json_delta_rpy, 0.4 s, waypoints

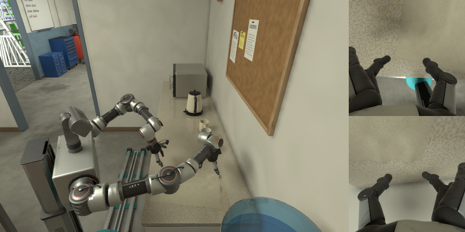R 803 -180 995, 35 -11 -93, 40 91 5, 67, tips 0 -43 145, 23 102 129, 0 42 147, -23 100 132. L 514 16 995, 34 -11 -94, -41 -91 -4, 73, tips 0 46 145, 23 -102 129, 0 -45 147, -23 -102 129. Base. Camera 200 -967 1877, 33 81 -48, 92 -38 0

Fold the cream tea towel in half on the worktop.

{"right": {"position": {"x": -72.8, "y": -25.7, "z": 54.8}, "rotation": {"roll": -3.5, "pitch": 8.9, "yaw": 22.6}, "grip": 0.57, "thumb": {"thumb_x": 0.0, "thumb_y": -2.3, "thumb_z": -0.1}, "index": {"index_x": 0.0, "index_y": 0.2, "index_z": -0.2}, "middle": {"middle_x": 0.0, "middle_y": 2.2, "middle_z": -0.1}, "ring": {"ring_x": 0.0, "ring_y": 2.9, "ring_z": -2.8}}, "left": {"position": {"x": 48.1, "y": -20.0, "z": 54.3}, "rotation": {"roll": -3.3, "pitch": 8.5, "yaw": 22.9}, "index": {"index_x": 0.0, "index_y": -0.3, "index_z": -0.3}, "middle": {"middle_x": 0.0, "middle_y": 0.0, "middle_z": -0.4}}}
